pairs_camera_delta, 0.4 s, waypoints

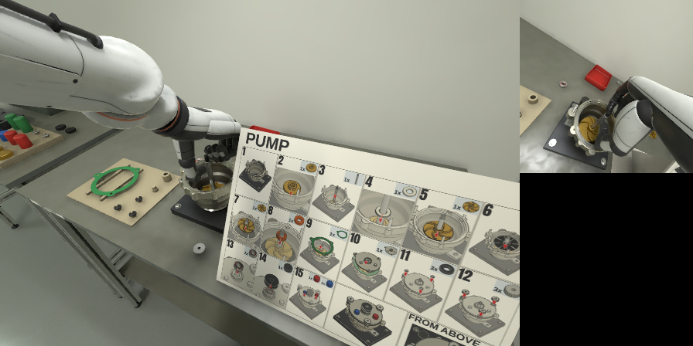R -112 -11 555, 3 71 70, 51 -61 60, 14, tips 25 41 155, 25 92 157, 9 61 104, -14 57 89, -30 55 83. Camera 1321, -5 -77 -63

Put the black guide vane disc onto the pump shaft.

position x=+0 y=-1 z=-1 grip=+2 thumb thumb_x=+0 thumb_y=+0 thumb_z=+1 index index_x=+0 index_y=+1 index_z=+0 middle middle_x=+0 middle_y=+0 middle_z=+0 ring ring_x=+0 ring_y=+0 ring_z=+5 little little_x=+0 little_y=+0 little_z=+2
